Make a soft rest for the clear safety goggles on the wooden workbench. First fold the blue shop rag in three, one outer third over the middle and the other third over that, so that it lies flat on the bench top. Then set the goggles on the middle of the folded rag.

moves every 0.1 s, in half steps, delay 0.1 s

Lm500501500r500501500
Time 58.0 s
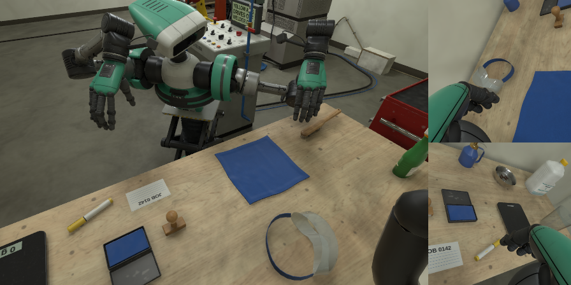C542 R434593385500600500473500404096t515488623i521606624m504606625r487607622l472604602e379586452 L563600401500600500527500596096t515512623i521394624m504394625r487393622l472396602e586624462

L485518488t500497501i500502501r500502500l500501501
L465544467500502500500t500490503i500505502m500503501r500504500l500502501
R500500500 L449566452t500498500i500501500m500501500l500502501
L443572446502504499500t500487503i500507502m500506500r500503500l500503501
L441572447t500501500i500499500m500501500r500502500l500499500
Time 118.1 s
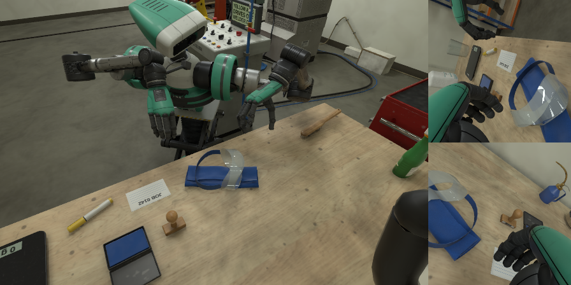C542 R462618399500600500529500404046t515516625i521577625m504577625r488578622l472580609e377589451 L531609388505590456599500511068t515495625i521412625m504412626r487411622l473412609e586619462

hold
hold
hold
hold
hold
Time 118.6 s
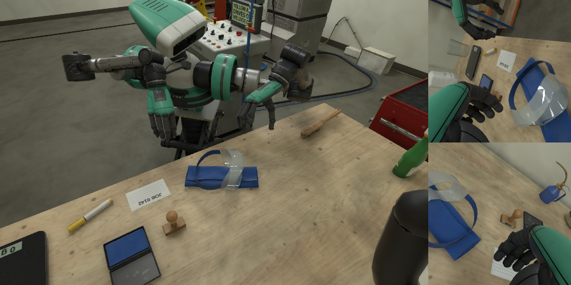C542 R462618399500600500529500404046t515516625i521577625m504577625r488578622l472580609e377589451 L531609388505590456599500511068t515495625i521412625m504412626r487411622l473412609e586619462

done
